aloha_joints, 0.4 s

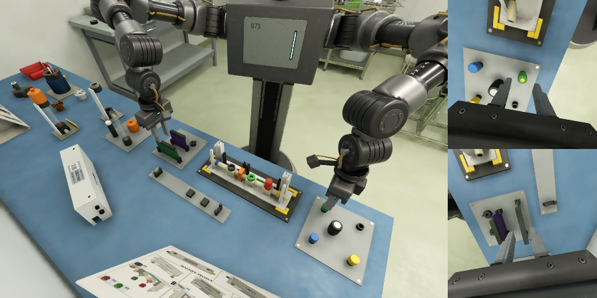R joints 117 34 -122 104 -69 17 -99, 526 -285 120, 0 0 -100, 97 -26 0, 30. L joints 110 29 -126 90 -64 18 45, 576 281 74, 0 0 -100, -97 26 0, 42. Torso joints 706. Base. Camera 959 118 623, -63 -26 -73, -33 94 -4
[1.928, 0.501, -2.205, 1.579, -1.111, 0.308, 0.791, 0.39, 2.038, 0.602, -2.138, 1.816, -1.199, 0.303, -1.722, 0.27, 0.706, 0.000, 0.000, 0.000]

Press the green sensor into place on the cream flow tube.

[1.897, 0.498, -2.206, 1.570, -1.095, 0.285, 0.790, 0.39, 2.038, 0.600, -2.138, 1.814, -1.199, 0.304, -1.723, 0.27, 0.706, 0.000, 0.000, 0.000]
